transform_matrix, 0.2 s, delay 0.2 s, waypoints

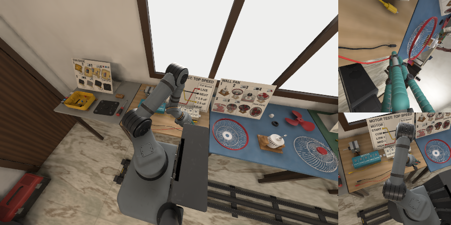R -161 -328 71, -66 1 -75, -38 -86 32, 15. Base. Head -77 54. Camera -45 97 857, 13 -57 -81, -98 -22 0
matrix: 0.648 -0.384 -0.657 -0.161 -0.502 -0.865 0.010 -0.328 -0.572 0.323 -0.753 0.071; gripper: 0.015
base: 0.000 0.000 0.000
head: -1.350 0.949

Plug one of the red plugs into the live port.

matrix: 0.756 -0.444 -0.481 -0.138 -0.503 -0.864 0.008 -0.353 -0.419 0.236 -0.877 0.093; gripper: 0.000
head: -1.343 0.949
